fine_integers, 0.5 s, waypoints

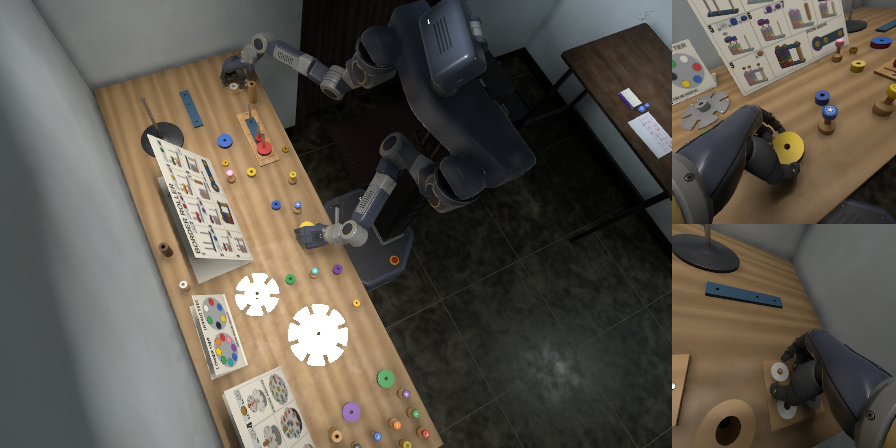R 381 -640 19, 11 14 -98, 84 -54 2, 25, tips 15 19 125, 15 75 125, 6 44 74, -10 40 66, -21 39 60. L 373 28 30, -10 -41 -91, -97 23 0, 33, tips 15 -14 124, 15 -79 125, 6 -45 63, -10 -42 56, -22 -42 51. Base. Camera 656 430 1393, -26 -26 -93, -89 44 13
38147,-64013,1941,-26897,-14674,-2540,2500,1458,1913,12453,1531,7458,12544,611,4368,7415,-974,4038,6623,-2131,3898,5964,37261,2812,3003,17252,-21728,3796,3304,1537,-1384,12413,1539,-7923,12526,627,-4455,6278,-1036,-4199,5619,-2202,-4198,5074,0,0,0

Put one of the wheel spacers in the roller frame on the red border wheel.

38053,-63818,1753,-26820,-14547,-2541,2584,1539,1820,12448,1523,7431,12558,658,4379,7443,-980,3966,6618,-2122,3932,5916,37219,2775,2985,17420,-21602,3872,1768,1600,-2286,12332,1608,-7098,12451,629,-4460,6274,-966,-4130,5707,-2163,-4198,5056,-14,10,0
